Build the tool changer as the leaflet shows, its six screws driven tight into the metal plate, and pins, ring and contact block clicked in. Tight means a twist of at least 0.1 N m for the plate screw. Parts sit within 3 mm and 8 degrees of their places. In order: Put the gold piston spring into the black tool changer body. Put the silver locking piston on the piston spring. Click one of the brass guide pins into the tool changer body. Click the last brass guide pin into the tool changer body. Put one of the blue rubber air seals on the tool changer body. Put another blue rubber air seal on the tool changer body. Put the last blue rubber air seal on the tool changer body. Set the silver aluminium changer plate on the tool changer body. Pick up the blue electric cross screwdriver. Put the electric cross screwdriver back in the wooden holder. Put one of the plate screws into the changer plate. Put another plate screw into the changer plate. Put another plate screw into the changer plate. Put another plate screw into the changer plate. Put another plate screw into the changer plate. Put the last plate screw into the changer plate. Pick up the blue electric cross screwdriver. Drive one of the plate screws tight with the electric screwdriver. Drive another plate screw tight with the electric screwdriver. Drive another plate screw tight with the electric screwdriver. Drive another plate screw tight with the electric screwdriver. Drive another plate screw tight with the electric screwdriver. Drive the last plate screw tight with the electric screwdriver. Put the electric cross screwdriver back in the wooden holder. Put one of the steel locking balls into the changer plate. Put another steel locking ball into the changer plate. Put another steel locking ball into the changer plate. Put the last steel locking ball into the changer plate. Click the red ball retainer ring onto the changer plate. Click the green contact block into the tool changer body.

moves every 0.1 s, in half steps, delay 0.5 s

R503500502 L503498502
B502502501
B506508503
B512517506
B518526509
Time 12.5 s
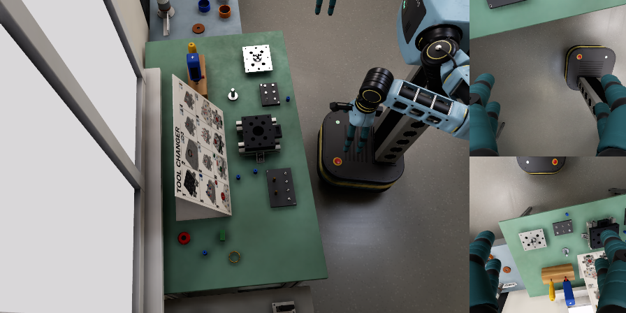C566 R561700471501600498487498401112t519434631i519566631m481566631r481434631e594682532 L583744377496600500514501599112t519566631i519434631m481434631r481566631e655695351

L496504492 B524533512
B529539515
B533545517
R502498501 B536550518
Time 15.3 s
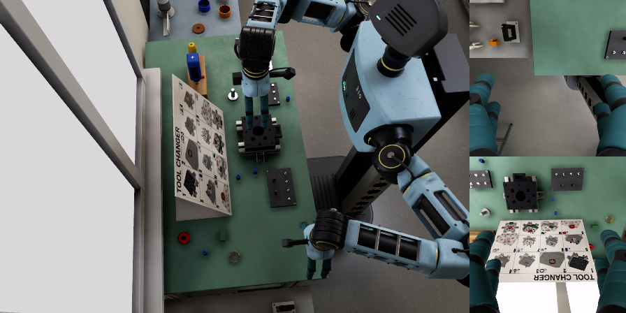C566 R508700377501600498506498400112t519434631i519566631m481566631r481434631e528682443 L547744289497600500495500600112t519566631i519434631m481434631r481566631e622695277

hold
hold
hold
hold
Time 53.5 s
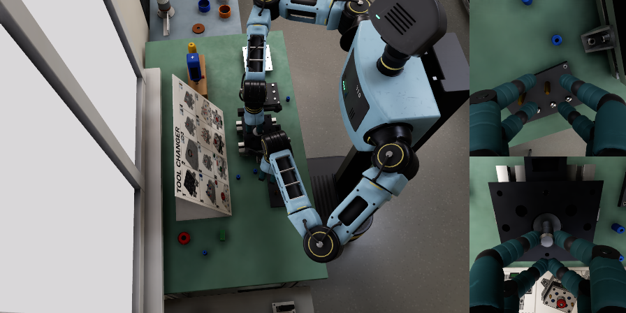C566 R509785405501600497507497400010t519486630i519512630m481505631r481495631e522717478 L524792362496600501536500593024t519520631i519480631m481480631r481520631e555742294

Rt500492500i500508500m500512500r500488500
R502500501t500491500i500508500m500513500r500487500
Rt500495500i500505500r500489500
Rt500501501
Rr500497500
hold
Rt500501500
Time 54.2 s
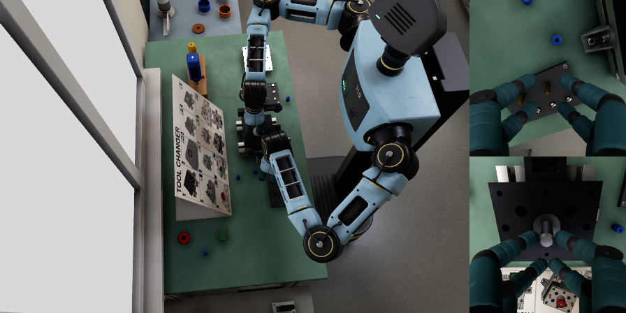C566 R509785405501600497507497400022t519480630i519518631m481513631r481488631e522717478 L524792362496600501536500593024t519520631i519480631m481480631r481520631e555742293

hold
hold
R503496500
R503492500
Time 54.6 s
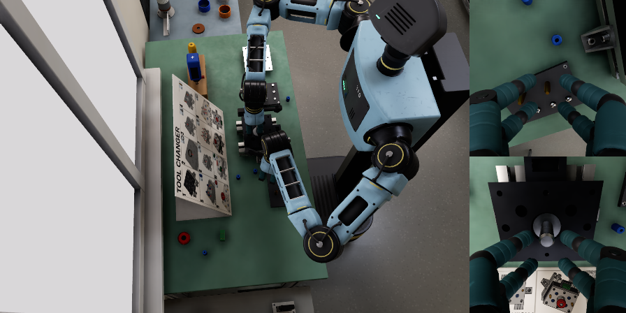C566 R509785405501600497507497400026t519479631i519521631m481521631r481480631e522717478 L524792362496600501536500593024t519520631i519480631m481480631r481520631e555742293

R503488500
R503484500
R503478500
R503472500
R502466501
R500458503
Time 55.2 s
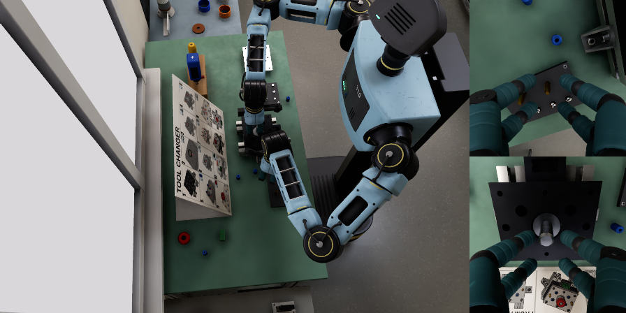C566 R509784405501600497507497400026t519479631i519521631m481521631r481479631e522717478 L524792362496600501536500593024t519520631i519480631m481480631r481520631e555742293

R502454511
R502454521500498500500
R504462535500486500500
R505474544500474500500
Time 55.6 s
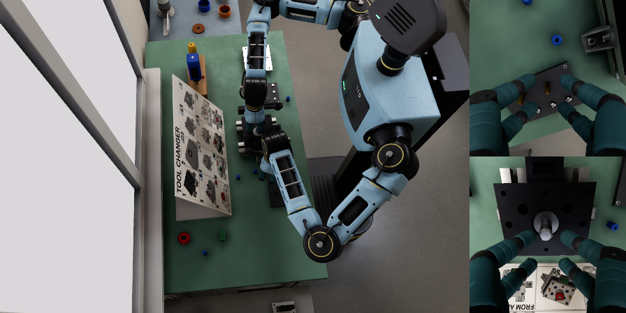C566 R509780404501600497507497400026t519479631i519521631m481521631r481479631e523715479 L524792362496600501536500593024t519520631i519480631m481480631r481520631e555742293

R506486549500466500500
R506492552502464501500
R506496552502462501500
R508500553503462500500e525494544
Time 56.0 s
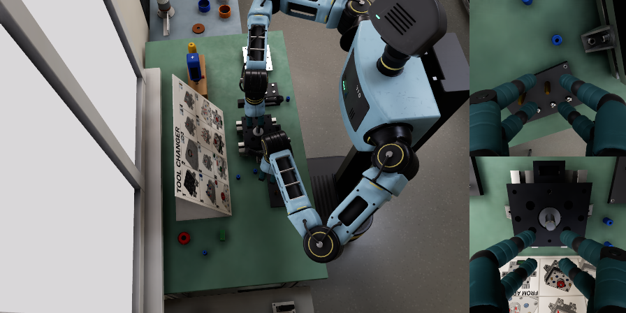C566 R509772407501600497509497400026t519479631i519521631m481521631r481479631e524712482 L524792362496600501536500593024t519520631i519480631m481480631r481520631e555742293

R508500553501462498500
R509500554501462498500
R511502556500462500500
R512502554502462501500
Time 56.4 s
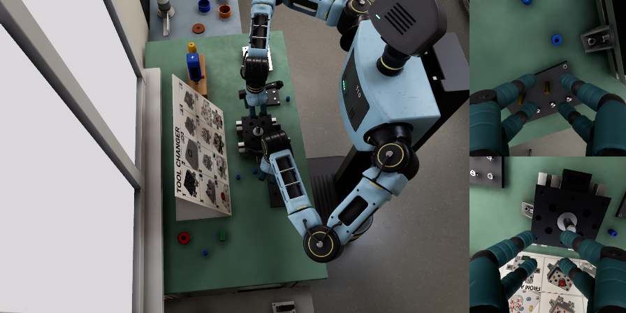C566 R510770416501600497530497405026t519479631i519521631m481521631r481479631e528711491 L524792362496600501536500593024t519520631i519480631m481480631r481520631e555742293

R512502554502464501500
R510502553503464500500
R507502550501462498500
R506500549501462498500
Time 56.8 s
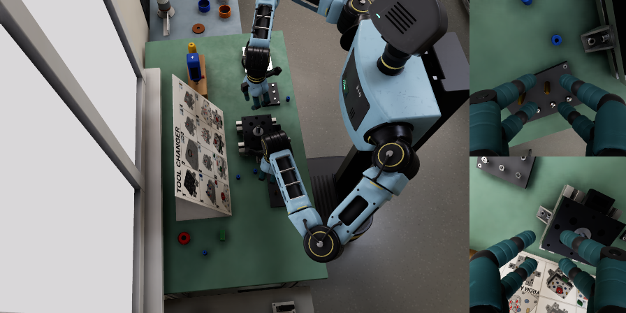C566 R511770425502600498551497414026t519479631i519521631m481521631r481479631e534711499 L524792362496600501536500593024t519520631i519480631m481480631r481520631e555742293

R504498548500462500500
R506498549502462501500
R507498550502462501500
R510498550502464501500
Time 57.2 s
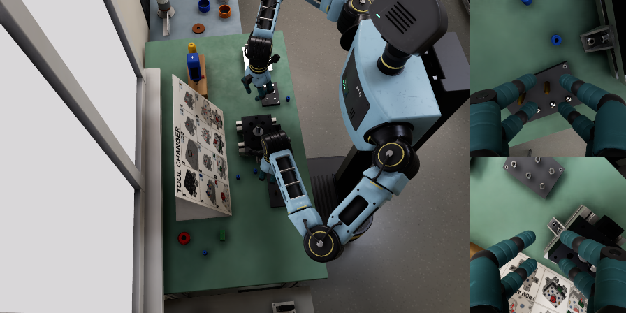C566 R513771434502600499569498428026t519479631i519521631m481521631r481479631e540711506 L524792362496600501536500593024t519520631i519480631m481480631r481520631e555742293

R510498550500464500500
R510498547501464498500
R508498546501466498500
R506498542502468501500
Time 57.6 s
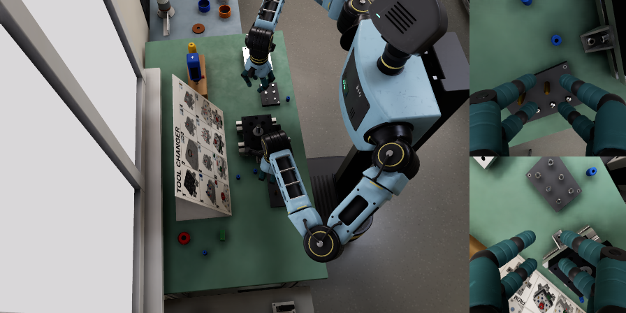C566 R514771442502600499584498446026t519479631i519521631m481521631r481479631e548712513 L524792362496600501536500593024t519520631i519480631m481480631r481520631e555742293

R506498539502472501500
R506498535502474501500
R506500529500478500500
R504500525500482500500
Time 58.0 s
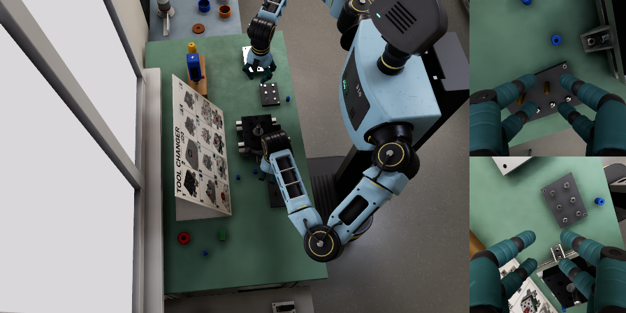C566 R515771450502600499594498466026t519479631i519521631m481521631r481479631e556712517 L524792363496600501536500593024t519520631i519480631m481480631r481520631e555742294

R504500521501486498500
R505498516503488500500
R504498511
R502500507500494500500
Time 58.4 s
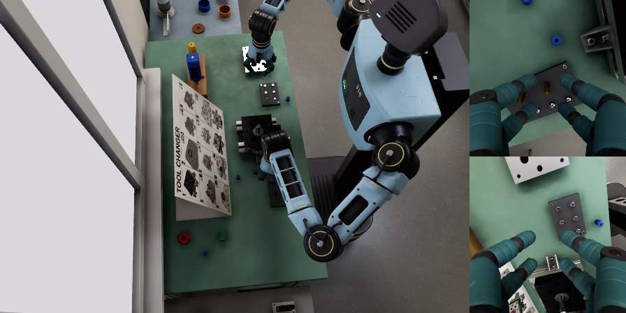C566 R516771457502600500598498482026t519479631i519521631m481521631r481479631e562713520 L524792363496600501536500593024t519520631i519480631m481480631r481520631e555742294

hold
hold
hold
L501508498
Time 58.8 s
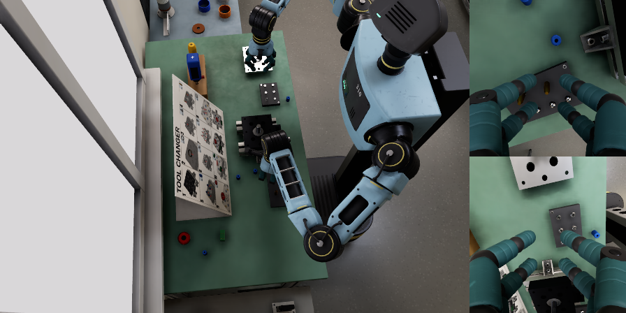C566 R517771460502600501599498489026t519479631i519521631m481521631r481479631e565713521 L524792363496600501536500593024t519520631i519480631m481480631r481520631e555742294

L501518498
L500530497
L501536496
L501540496
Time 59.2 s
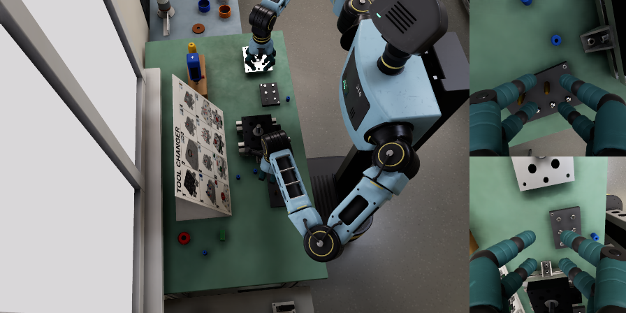C566 R517771461502600500600498491026t519479631i519521631m481521631r481479631e566713522 L524792363496600501536500593024t519520631i519480631m481480631r481520631e555742294

L501542496
L502536497
L503526500
L503514500
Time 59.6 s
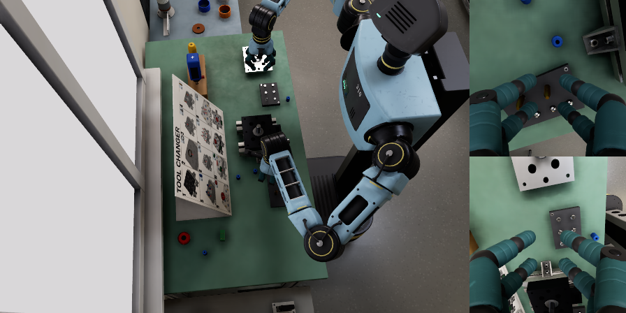C566 R517771461502600500600498491026t519479631i519521631m481521631r481479631e566713522 L523797362497600501536500593024t519520631i519480631m481480631r481520631e556743294

hold
hold
hold
Lt500495500i500505500m500505500r500494500
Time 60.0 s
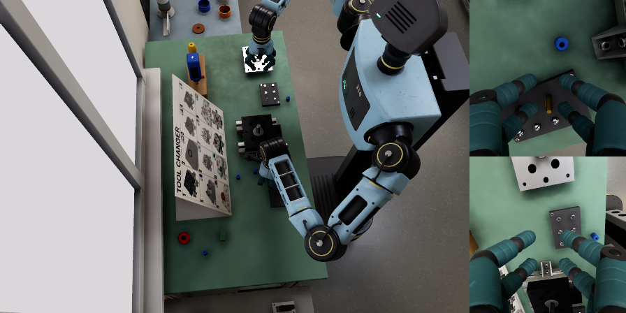C566 R517771461502600500600498491026t519479631i519521631m481521631r481479631e566713522 L523803362497600501536500593024t519520631i519480631m481480631r481520631e557745294

hold
Lm500505500
Lt500495500i500505500m500505500r500494500
Lt500495500i500505500m500505500r500494500
Li500505500m500505500
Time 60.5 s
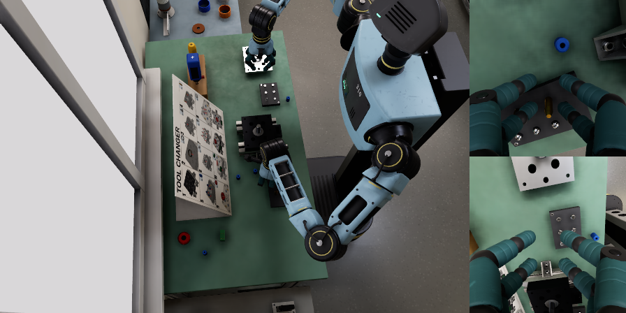C566 R517771461502600500600498491026t519479631i519521631m481521631r481479631e566713522 L523804362496600501536500593022t519519631i519481631m481481631r481519631e557745294

Lt500495500i500505500m500505500r500494500
Lt500495500i500505500m500500499r500499499
Lt500495500i500505500m500500499
Lt500496500i500505500m500500499r500500499
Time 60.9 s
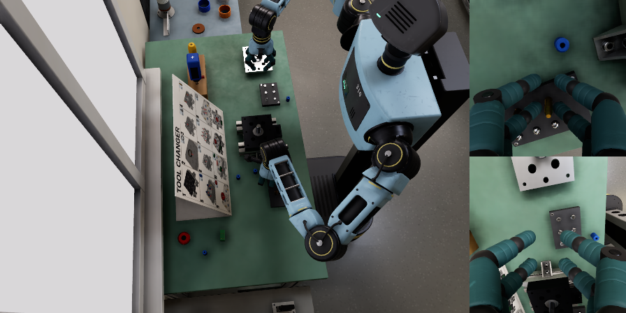C566 R517771461502600500600498491026t519479631i519521631m481521631r481479631e565713522 L523804362496600501536500593010t519513631i519487631m481487631r481512631e557745294

Lt500498499i500504498m500508498r500492497
Lt500491495i500515492m500519492r500480492
L503500500t500483489i500526482m500530483r500469482
Lt500479486i500532476m500536476r500463475
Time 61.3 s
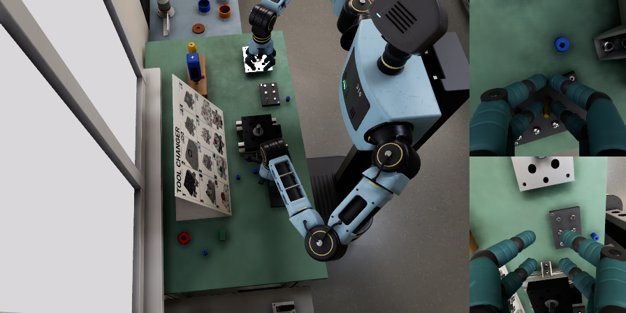C566 R517771461502600500600498491026t519479631i519521631m481521631r481479631e565713522 L523804362496600501536500593000t519507631i519492631m481487631r481511632e557745294

hold
hold
hold
hold
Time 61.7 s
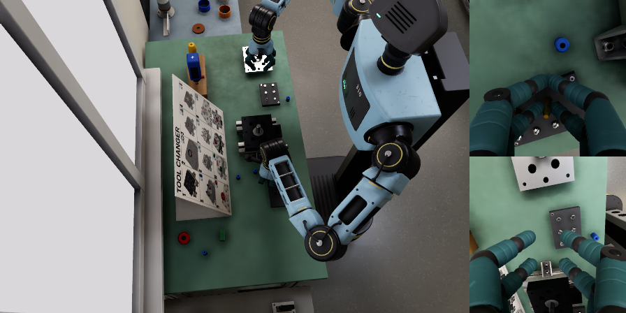C566 R517771461502600500600498491026t519479631i519521631m481521631r481479631e565713522 L523804362496600501536500593000t519505630i519495630m481489631r481509631e557745294

L501500496
hold
Lm500536476
R501498498
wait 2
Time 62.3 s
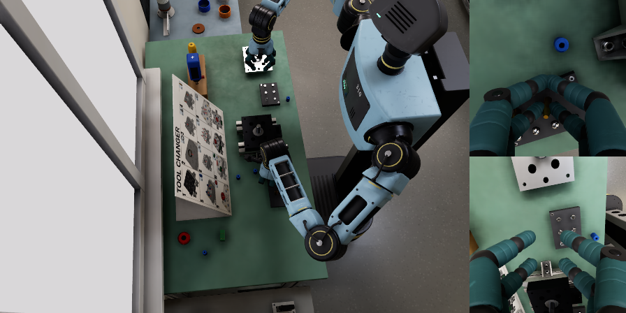C566 R517771461502600500600498491026t519479631i519521631m481521631r481479631e566713522 L523804362496600501536500593000t519504629i519495630m481489631r481509631e557745294

L502494497
L502488497
L501476496
L501464496
L503448500
L505432504
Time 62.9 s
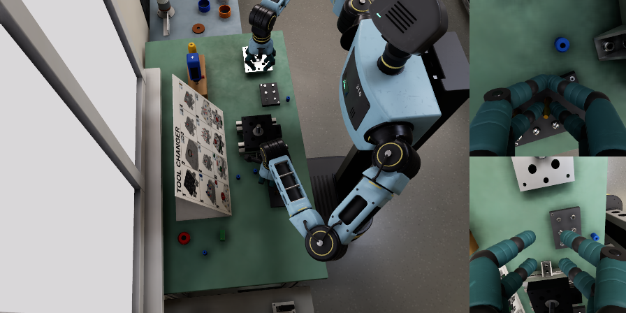C566 R517771461502600500600498491026t519479631i519521631m481521631r481479631e565713522 L523804362496600501536500593000t519504629i519495630m481490631r481509631e557745294

L504420508
L504414511
L502412517500502500500
L496414525500504500500
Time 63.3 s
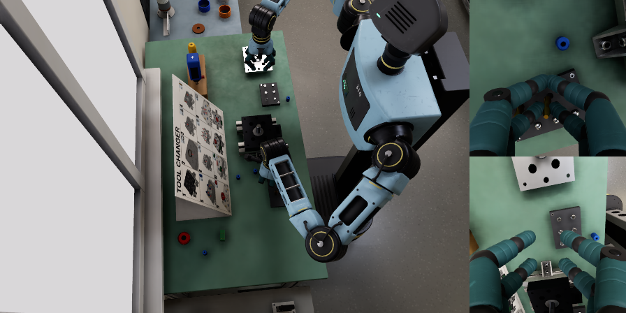C566 R517771460502600500600498491026t519479631i519521631m481521631r481479631e565713522 L523800361496600501536500593000t519504629i519495630m481489631r481509631e556743293

L489428542498506499500e447468538
L483446560e437456550
L479470574498504499500e436456562
L476486582500504500500
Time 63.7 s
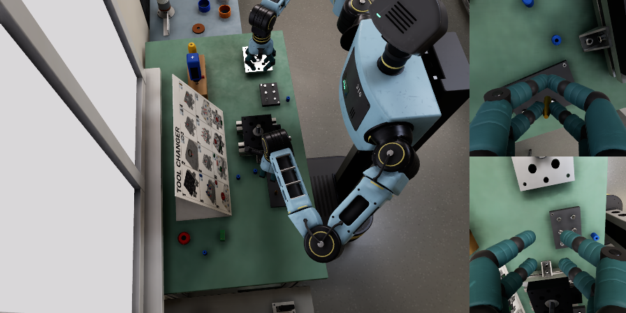C566 R517771461502600500600498491026t519479631i519521631m481521631r481479631e565713522 L524786363496600501536500593000t519504629i519495630m481489631r481509631e553739294

L477496585502504501500
L475498586502506501500
L477496585
L478496586502504501500
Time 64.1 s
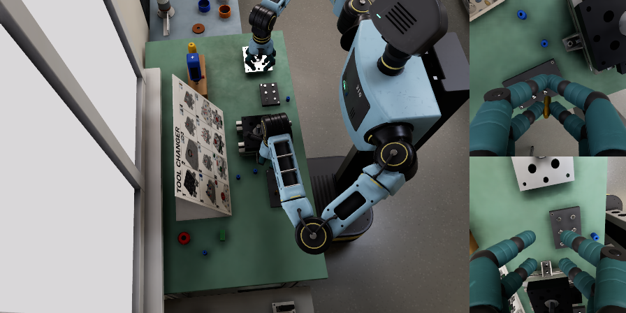C566 R517771460502600500600498491026t519479631i519521631m481521631r481479631e565713522 L521774371496600501538501592000t519504629i519495630m481489631r481509631e543733302

L478498586502504501500
L477500588502506501500
L475500586
L475504584
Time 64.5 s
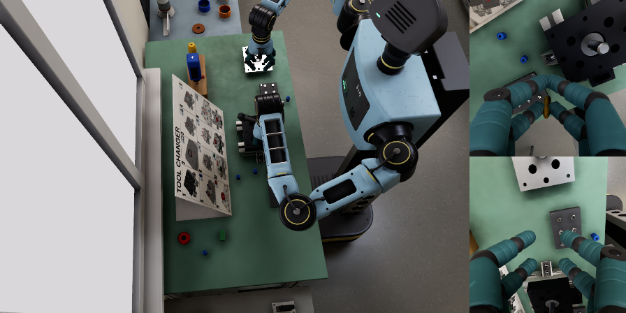C566 R517771461502600500600498491026t519479631i519521631m481521631r481479631e565713522 L517773386497600500541501591000t519504629i519495630m481490631r481509631e535731316

L479512579
L484522568
L490534553
L495540536
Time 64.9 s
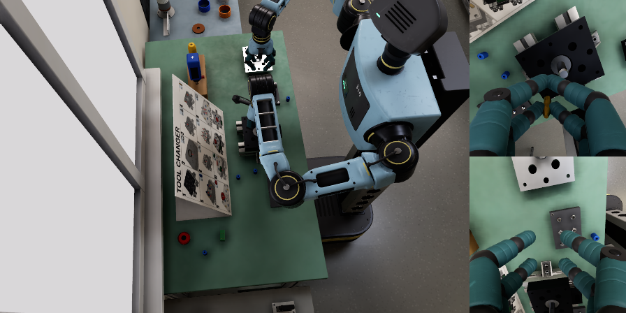C566 R517771461502600500600498491026t519479631i519521631m481521631r481479631e565713522 L512773403497600500544501590000t519504629i519495630m481490631r481509631e531729331

L499542522
L502538511
L501528506502502501500
L502516501
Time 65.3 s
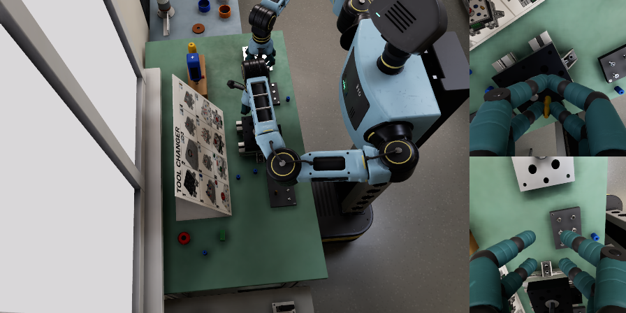C566 R517771461502600500600498491026t519479631i519521631m481521631r481479631e565713522 L509775415497600500544501590000t519504629i519495630m481490631r481509631e531729344

L501508498
hold
hold
hold
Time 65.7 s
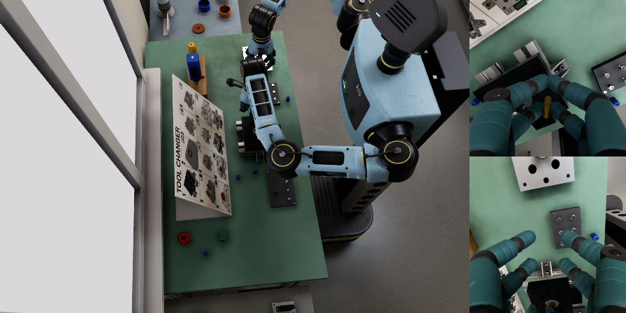C566 R517771461502600500600498491026t519479631i519521631m481521631r481479631e565713522 L508782419497600501544501590000t519504629i519495630m481490631r481509631e532731348

L503504500499500502500
L504508498496500502500
L506514499493500502500
L505516496493500502500
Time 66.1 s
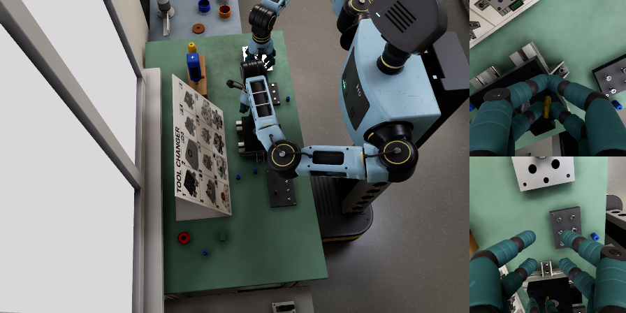C566 R517771461502600500600498491026t519479631i519521631m481521631r481479631e565713522 L508784419497600501545501589000t519504629i519495630m481490631r481509631e532732348

L504516498494500501500
L502512497
hold
L504502498
hold
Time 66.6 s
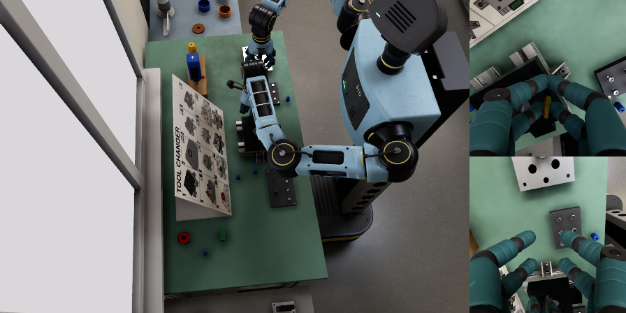C566 R517771461502600500600498491026t519479631i519521631m481521631r481479631e565713522 L508786419496600498545503589000t519504629i519495630m481490631r481509631e532732349

hold
hold
hold
L501500498
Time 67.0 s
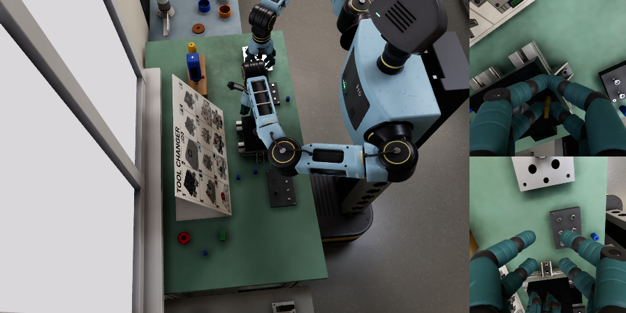C566 R517771461502600500600498491026t519479631i519521631m481521631r481479631e565713522 L508788419496600496545505589000t519504629i519495630m481490631r481509631e533733350

hold
L503502500
hold
L504502498
L502504497
L502504497
L501504498
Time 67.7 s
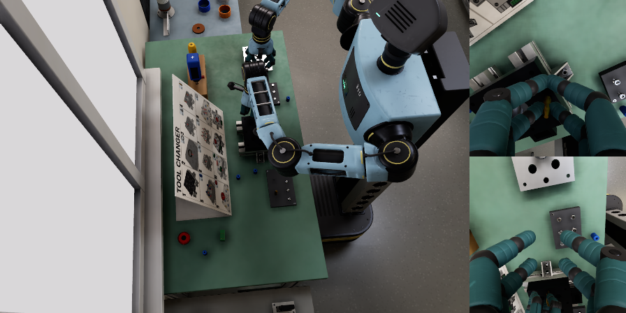C566 R517771461502600500600498491026t519479631i519521631m481521631r481479631e565713522 L508788419496600496545505589000t519504629i519495630m481490631r481509631e533733350

L501504498
L502504497
L502506497
hold
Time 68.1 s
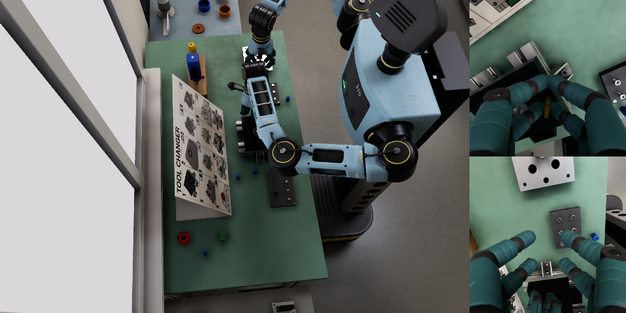C566 R517771461502600500600498491026t519479631i519521631m481521631r481479631e565713522 L509789419496600496545505589000t519504629i519495630m481490631r481509631e533733350

L501498498
L501498498
hold
hold
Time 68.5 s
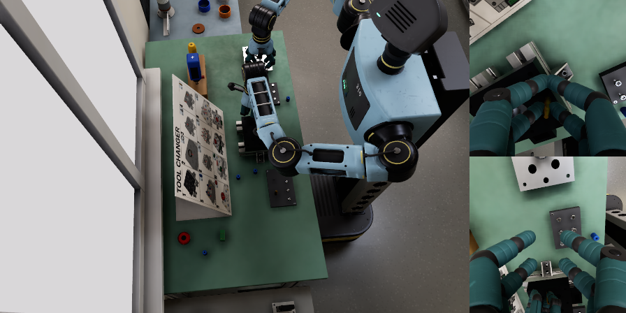C566 R517771461502600500600498491026t519479631i519521631m481521631r481479631e565713522 L509789419496600496545505589000t519504629i519495630m481490631r481509631e533733350

hold
hold
hold
hold
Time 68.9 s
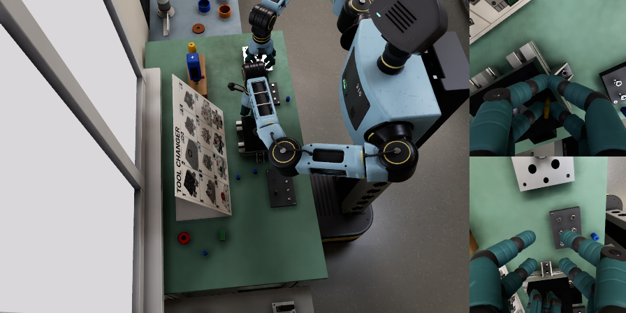C566 R517771461502600500600498491026t519479631i519521631m481521631r481479631e565713522 L509789420496600496545505589000t519504629i519495630m481490631r481509631e533733350

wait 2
L502500497
L502502497
L502504497
hold
L502506497
hold
L501508498
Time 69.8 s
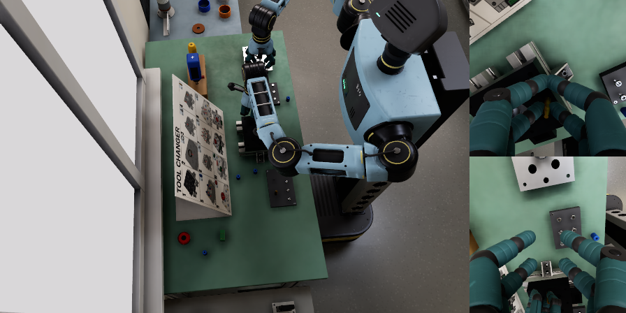C566 R517771461502600500600498491026t519479631i519521631m481521631r481479631e565713522 L509789419496600496545505589000t519504629i519495630m481490631r481509631e533733350

L500508497
L500510497
L501510496
L501512496
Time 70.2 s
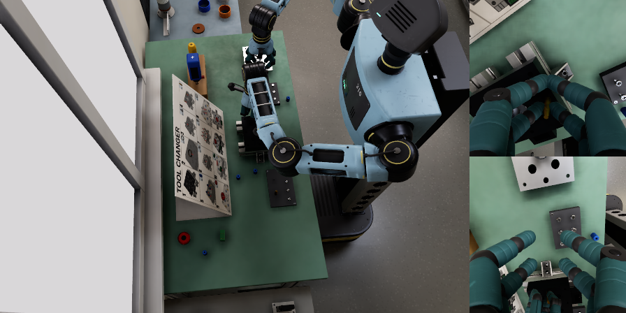C566 R517771461502600500600498491026t519479631i519521631m481521631r481479631e565713522 L509790419496600496545505589000t519504629i519495630m481490631r481509631e533733350

L501512496
L502514497
hold
L502510497
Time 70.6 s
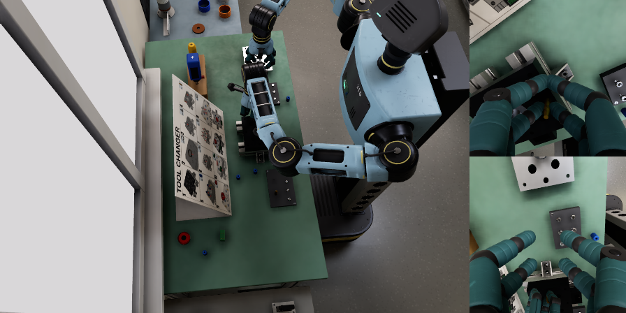C566 R517771461502600500600498491026t519479631i519521631m481521631r481479631e565713522 L508790420496600496545505589000t519504629i519495630m481490631r481509631e533733350

L501510498
hold
L501510498r500465475
hold
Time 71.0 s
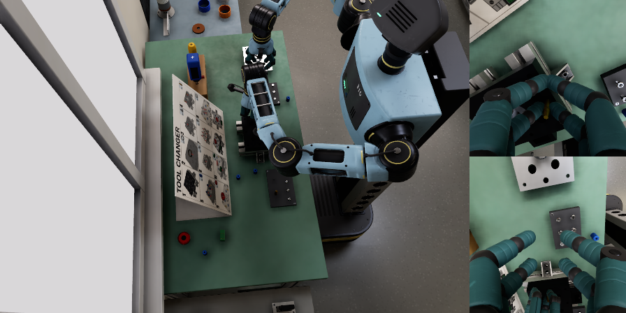C566 R517771461502600500600498491026t519479631i519521631m481521631r481479631e565713522 L509791419496600496545505589000t519504629i519495630m481490631r481509631e533734350

hold
L502508497
L502506497
L501504498
